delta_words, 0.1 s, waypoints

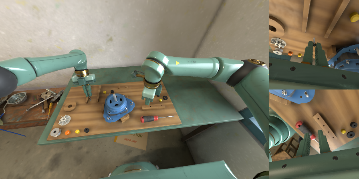R 69 383 258, 0 100 -1, 34 1 94, 20. L -284 439 342, 6 90 -43, 99 0 13, 8. Base. Camera 522, 0 75 66, 100 0 0

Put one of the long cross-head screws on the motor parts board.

R left 85 down 11 near 11 cw 4 L left 4 down 37 away 19 tipaway 2 cw 1 close 8 B500500500
